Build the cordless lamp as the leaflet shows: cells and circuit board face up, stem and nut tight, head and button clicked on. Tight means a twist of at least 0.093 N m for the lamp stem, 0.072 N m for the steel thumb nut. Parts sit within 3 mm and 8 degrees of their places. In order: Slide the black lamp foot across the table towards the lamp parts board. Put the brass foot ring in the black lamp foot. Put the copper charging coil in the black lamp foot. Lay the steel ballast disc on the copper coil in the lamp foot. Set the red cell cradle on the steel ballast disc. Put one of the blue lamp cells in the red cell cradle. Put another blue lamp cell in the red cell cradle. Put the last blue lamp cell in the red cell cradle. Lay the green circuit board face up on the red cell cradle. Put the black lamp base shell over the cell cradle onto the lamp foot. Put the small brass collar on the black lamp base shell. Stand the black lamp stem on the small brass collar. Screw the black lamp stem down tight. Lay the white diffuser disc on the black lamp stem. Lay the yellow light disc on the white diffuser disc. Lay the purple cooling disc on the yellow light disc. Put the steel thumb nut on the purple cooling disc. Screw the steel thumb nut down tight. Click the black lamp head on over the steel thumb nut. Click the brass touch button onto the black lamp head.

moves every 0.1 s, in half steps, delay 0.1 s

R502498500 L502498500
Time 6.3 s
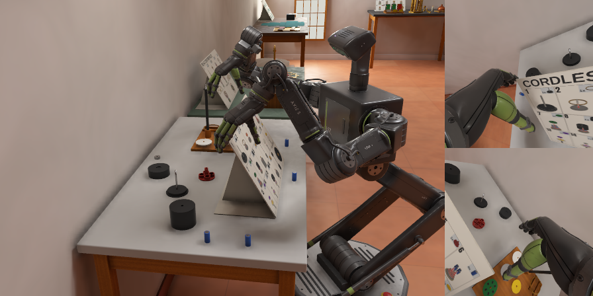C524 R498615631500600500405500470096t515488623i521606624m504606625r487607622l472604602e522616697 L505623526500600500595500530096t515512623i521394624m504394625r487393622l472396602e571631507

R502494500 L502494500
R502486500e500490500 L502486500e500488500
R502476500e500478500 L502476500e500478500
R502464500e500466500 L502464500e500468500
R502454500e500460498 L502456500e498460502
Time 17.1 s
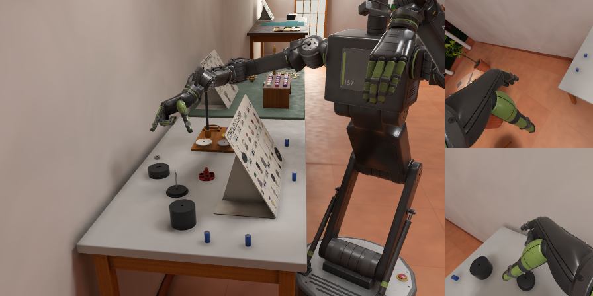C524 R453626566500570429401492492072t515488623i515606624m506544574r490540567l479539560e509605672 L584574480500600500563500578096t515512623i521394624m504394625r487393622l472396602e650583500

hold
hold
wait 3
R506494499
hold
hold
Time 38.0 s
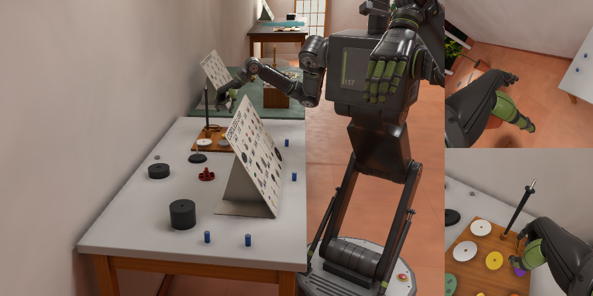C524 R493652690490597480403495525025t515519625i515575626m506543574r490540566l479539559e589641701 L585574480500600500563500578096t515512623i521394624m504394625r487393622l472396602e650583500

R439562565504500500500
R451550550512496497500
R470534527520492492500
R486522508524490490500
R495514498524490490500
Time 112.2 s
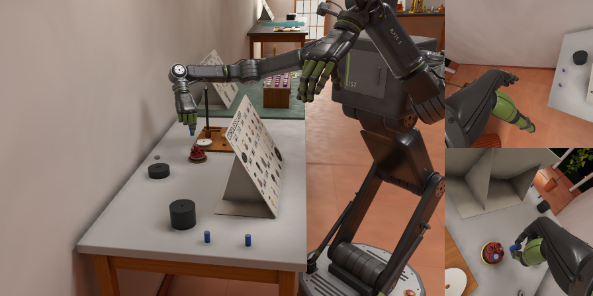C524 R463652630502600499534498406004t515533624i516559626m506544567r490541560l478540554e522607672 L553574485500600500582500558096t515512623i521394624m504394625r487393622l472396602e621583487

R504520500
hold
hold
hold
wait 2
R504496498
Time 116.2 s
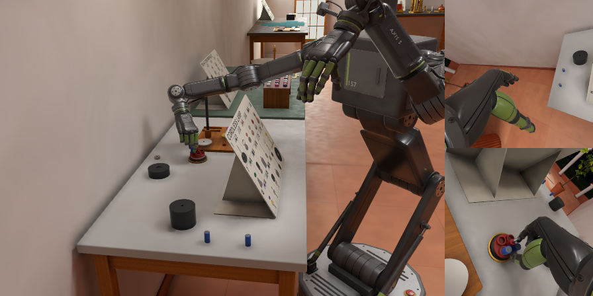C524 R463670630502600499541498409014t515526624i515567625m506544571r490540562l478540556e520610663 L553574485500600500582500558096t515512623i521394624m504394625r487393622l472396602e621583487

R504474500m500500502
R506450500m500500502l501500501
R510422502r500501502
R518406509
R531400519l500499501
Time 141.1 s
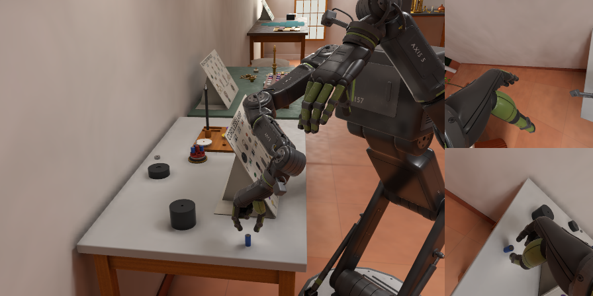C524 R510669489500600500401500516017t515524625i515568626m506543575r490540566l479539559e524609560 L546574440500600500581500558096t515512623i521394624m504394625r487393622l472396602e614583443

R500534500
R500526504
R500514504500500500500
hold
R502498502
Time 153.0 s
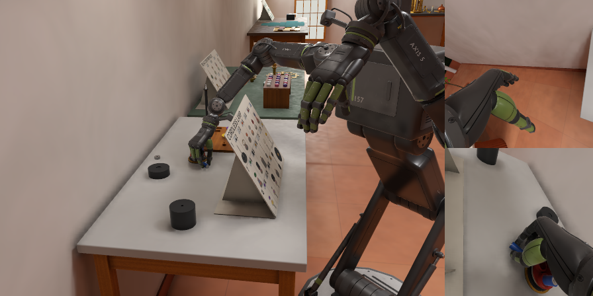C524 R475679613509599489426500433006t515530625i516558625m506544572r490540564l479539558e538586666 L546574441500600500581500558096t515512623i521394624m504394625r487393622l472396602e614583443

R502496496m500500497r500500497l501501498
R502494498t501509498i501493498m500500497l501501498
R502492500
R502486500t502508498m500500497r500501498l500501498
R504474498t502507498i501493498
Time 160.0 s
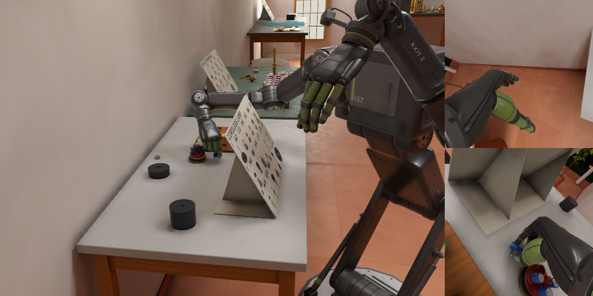C524 R487675627514599503529499404005t516531625i516558626m506544568r490542560l478540555e543630651 L546574440500600500581500558096t515512623i521394624m504394625r487393622l472396602e614583443

Rt501507498m500500499e494526464
Rt501506498i501494498
Rm500500501
Rm500500501r500500501
hold
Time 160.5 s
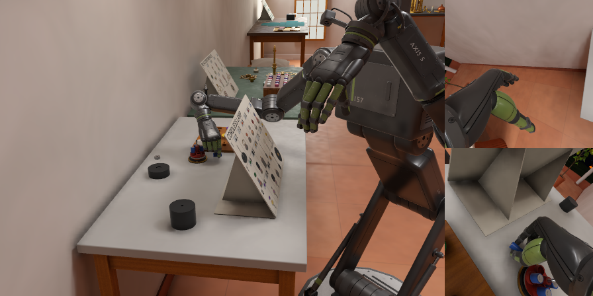C524 R487675626513599503529499404005t516531625i516558626m506544568r490542560l478540555e543636644 L546574441500600500581500558096t515512623i521394624m504394625r487393622l472396602e614583443

hold
R502508500500500502500e506498506
R504520500500500504500e509496514
R504520500500500504500e509494514
R502514500t500505499i500495498e504494510
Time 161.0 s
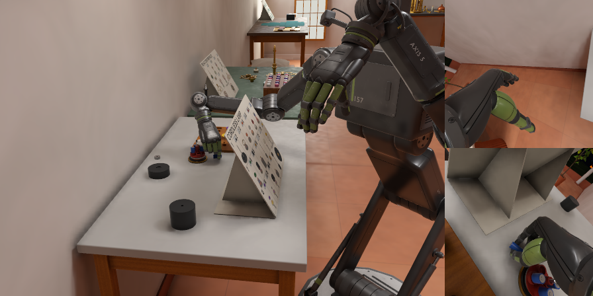C524 R487677626512599503529500404005t516531625i516558626m506544568r490541561l478540555e544635646 L546574440500600500581500558096t515512623i521394624m504394625r487393622l472396602e614583443

Rt500502500i500498500
R502500500t500499500i500501500
Rt500497500i500503500
Rt501495500i500505500
Rt500494499i499509499m500500502r500500502l500500502
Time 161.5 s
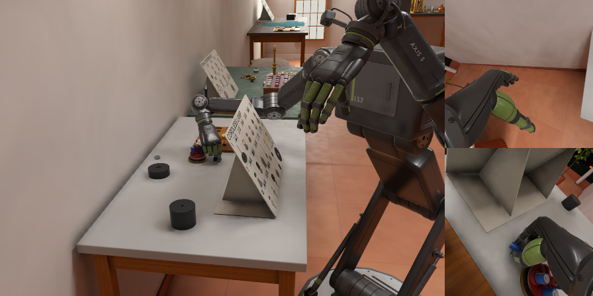C524 R487679626511599503529500404008t516529625i516559626m506544568r490541561l478540555e544635647 L546574440500600500581500558096t515512623i521394624m504394625r487393622l472396602e614583443

Rt499498500i499507500m500499504
Rt499501500i499504500
R504498500500500502500t499502500m500499503r500500502l500500502
R506498500497502512500m500500502e521502515
R508498500495504524500m500500502r500500502e543502532
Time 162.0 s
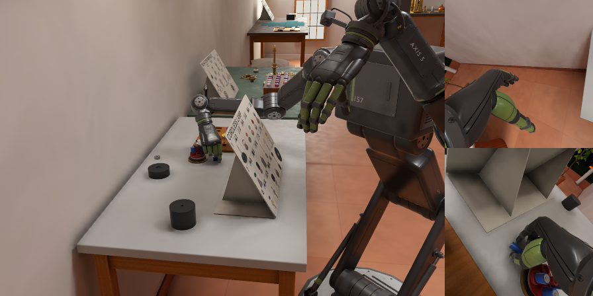C524 R487679627511599503529500404014t515526625i515568626m507543572r490541563l478540557e544635647 L546574441500600500581500558096t515512623i521394624m504394625r487393622l472396602e614583443

R510498502493506532500i500499500m500501502l501500501e556500543
R510498502492506536500r500499501e564508537
R510500500492506536500i500499499r500499501e565520519
R510500500490506538500l500499501
R510500502490506538500r500499501
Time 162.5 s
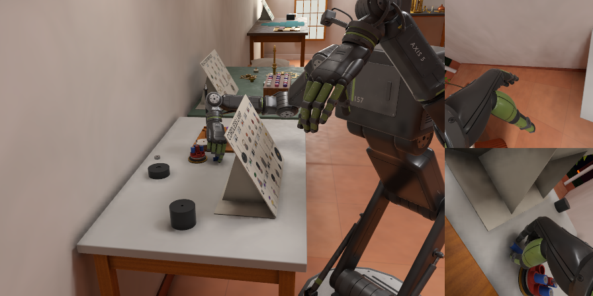C524 R488679627484599497524502403013t515527624i515566625m507544574r490541565l479540559e559637655 L546574441500600500581500558096t515512623i521394624m504394625r487393622l472396602e614583443

R510500502492506536500r500500501
R510500502492504536500
R508500502492504538500i500501501
R508500502492506538500
R510502502492506536500
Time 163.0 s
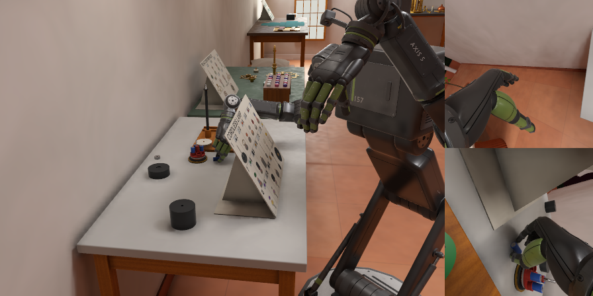C524 R488679627451587491519501402014t515527624i515566625m507544575r490540566l478539559e577645652 L546574441500600500581500558096t515512623i521394624m504394625r487393622l472396602e614583443

R510502502493506532500
R508502500495504528500
R504500500497502518500
R502500500
hold
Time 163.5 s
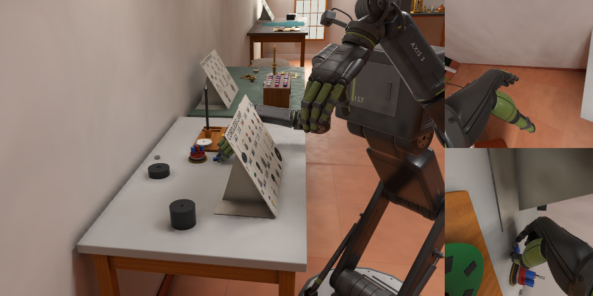C524 R489680628430571490515500401014t515527624i515567626m507544575r490540566l478539559e589650645 L546574440500600500581500558096t515512623i521394624m504394625r487393622l472396602e614583443

hold
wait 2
Rt500505500i500493500
hold
Rt500505500i501493500
Rt500505500i501493500
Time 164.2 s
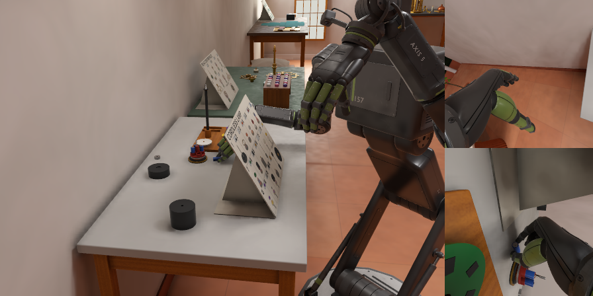C524 R489680628430570490515500401008t515530624i515562626m507544575r490540566l478539559e589651645 L546574440500600500581500558096t515512623i521394624m504394625r487393622l472396602e614583443

Ri501493500
Rt500503499i500495498m500500499
Rt501505498i501494497m500500497r500500497l501501498
Rt501505498
Ri501496499m500500497r500500497l501500497
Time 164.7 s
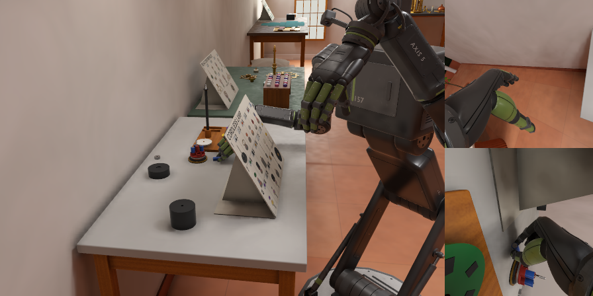C524 R489680628430570490515500401005t515531625i516559626m507544573r490540566l479539559e589651645 L546574440500600500581500558096t515512623i521394624m504394625r487393622l472396602e614583443

R502496500m500500497r500500497l500500498
Rm500500497l500500498
R502496500
R500494500
R502492500
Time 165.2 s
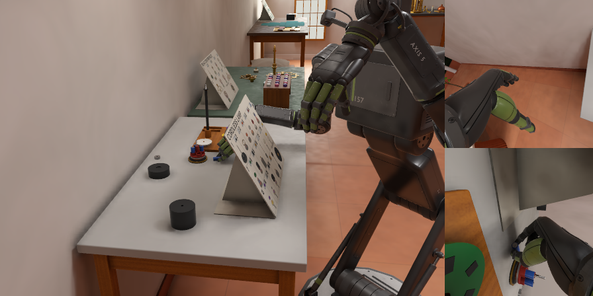C524 R489680628430570490515500401005t515532624i516559626m507544569r490540561l479540555e589650645 L546574440500600500581500558096t515512623i521394624m504394625r487393622l472396602e614583443

R502488500
R504482500
R502474502
R502468502
R500470500
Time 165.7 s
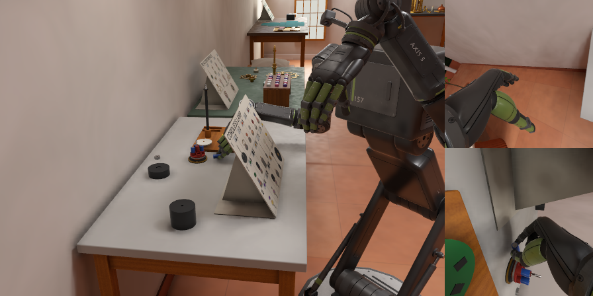C524 R489676628430570490515500401005t515532624i516559626m507544569r490540561l479540555e589650646 L546574440500600500581500558096t515512623i521394624m504394625r487393622l472396602e614583443

hold
R502494500
hold
hold
Re502494508
Re507478530
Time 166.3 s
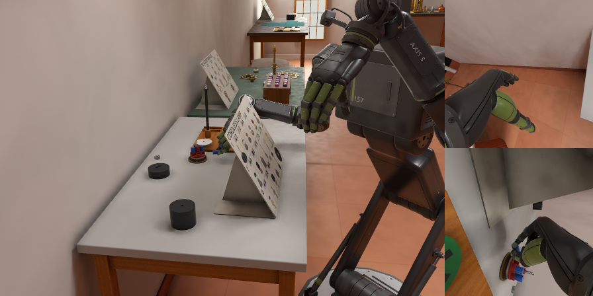C524 R489673628430570490515500401005t515532624i516559626m507544569r490540561l479540555e588649648 L546574440500600500581500558096t515512623i521394624m504394625r487393622l472396602e614583443

Re510462548
R502496500e508454554
Re504452552
Re502460540
hold
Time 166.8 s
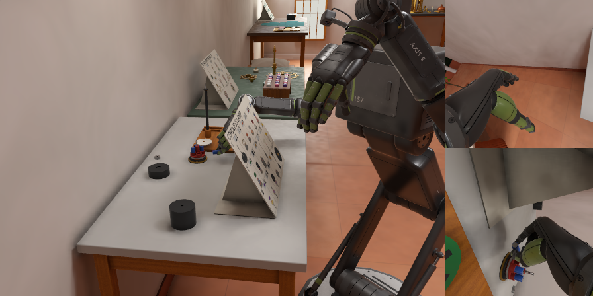C524 R489673628430571490515500401005t515532624i516559626m507544569r490540561l479540555e590640659 L546574441500600500581500558096t515512623i521394624m504394625r487393622l472396602e614583443

hold
hold
R488468503
R472436509
R458412510
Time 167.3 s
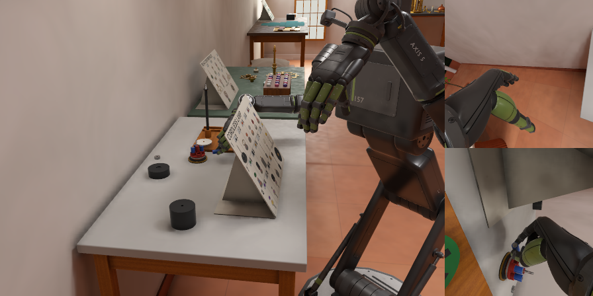C524 R488670628430570490515500401005t515532624i516559626m507544569r490540561l479540555e589636662 L546574441500600500581500558096t515512623i521394624m504394625r487393622l472396602e614583443

R449406512498502500500
R443422514494508502500e443472518
R439448513488516503500e454484506
R435472513484524505500
R435486513480530507500
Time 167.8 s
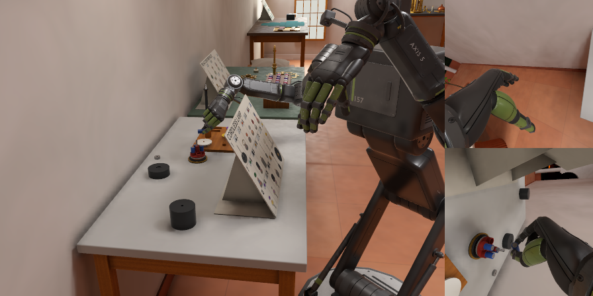C524 R474651632429570491509496400005t515532624i516559626m507544569r490540561l479540555e575630667 L546574441500600500581500558096t515512623i521394624m504394625r487393622l472396602e614583443

R437502513480532507500
R443514512478530505500
R460514508478528499500
R476510505476526491500
R488506503475524485500t501504499i500495498m500500499r499501499l500501499
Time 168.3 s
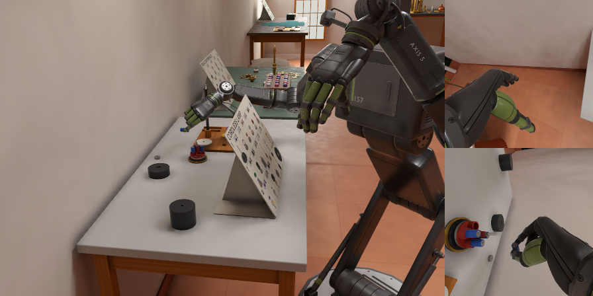C524 R457652635425566497483476404005t515532624i516559626m507544569r490540561l479540555e569634661 L546574440500600500581500558096t515512623i521394624m504394625r487393622l472396602e614583443

R492504502475522485500
R494504502475522483500
R494506502475522483500
R492504504475522483500
R492506502475522483500
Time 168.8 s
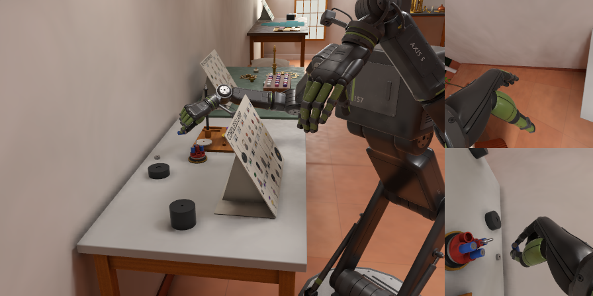C524 R454654636436576495459460418005t516531624i516559625m507544568r490541560l478541555e567635660 L546574441500600500581500558096t515512623i521394624m504394625r487393622l472396602e614583443

R492506502475522485500
R494508502475522485500
R496508504475522483500e496496504
R496508504475522483500
R494508504475522483500
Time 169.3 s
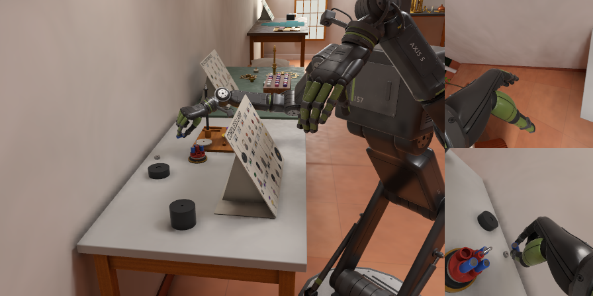C524 R452657636447584487437451440005t516531624i516559625m507544568r490541560l478541555e566636659 L546574440500600500581500558096t515512623i521394624m504394625r487393622l472396602e614583443

R494508502475522483500
R496508502475522483500
R496510502475522483500
R496510504475522483500
R494510506475522483500
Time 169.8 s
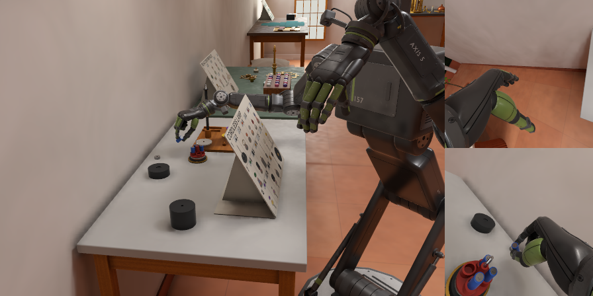C524 R451661637457587477419452467005t516531624i516559625m507544568r490541560l478541555e565636659 L546574441500600500581500558096t515512623i521394624m504394625r487393622l472396602e614583443

R494510504475522483500
R496510504475522483500
R496512504475522483500
R496512502475522485500
R496512502475522485500
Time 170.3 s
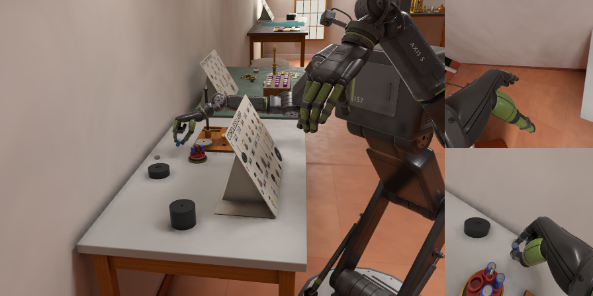C524 R449665637466587463408461495005t516531624i516559625m507544568r490541560l478541555e563637657 L546574441500600500581500558096t515512623i521394624m504394625r487393622l472396602e614583443

R496512504475522483500
R496512504475520483500
R496512504475520483500
R496512504475522483500
R496510502475522483500
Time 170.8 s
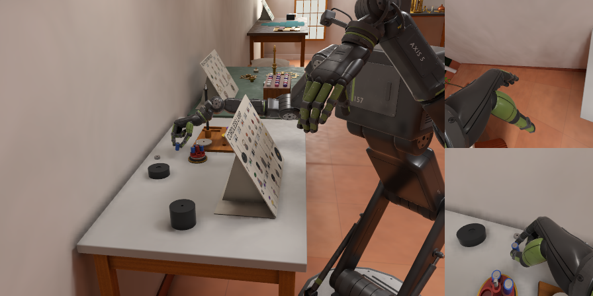C524 R447668638470581449405478521005t516531624i516559625m507544568r490541560l478541555e560639654 L546574441500600500581500558096t515512623i521394624m504394625r487393622l472396602e614583443

R498510502477520483500
R498510502479518485500
R498508502486514489500
R500502500492508494500
hold
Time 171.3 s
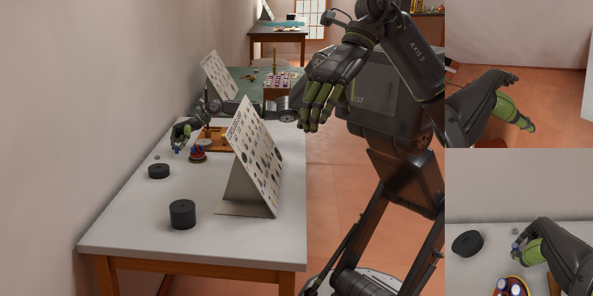C524 R446672638472574439408498540005t516531624i516559625m507544568r490541560l478541555e558640651 L546574441500600500581500558096t515512623i521394624m504394625r487393622l472396602e614583443

hold
hold
hold
R502508500498500500500
R502518502
R502520502
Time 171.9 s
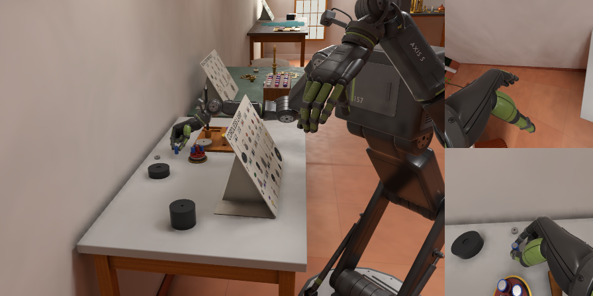C524 R446673638472573438409500541005t516531624i516559625m507544568r490541560l478541555e558640651 L546574440500600500581500558096t515512623i521394624m504394625r487393622l472396602e614583443

R502512500t500504499i501497499
R502506500t500501500i500499500
Rt500499500i500501500
Rt500497500i499503500
Rt500495500i499505500
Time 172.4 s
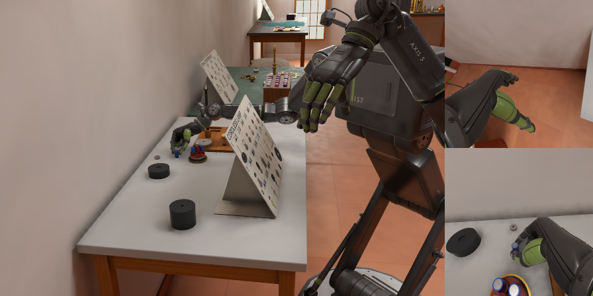C524 R446676638472573437409500541006t516531624i516560626m507544568r490541560l478541555e557641650 L546574441500600500581500558096t515512623i521394624m504394625r487393622l472396602e614583443

Rt500493500i499509500m500500502r500500502l500500502
Rt500496500i500507500l501498503
Rt500499500m499501503r500501503l500499504
Rm499500502r500500502l501499503
Rm500500502r500500502l500500502
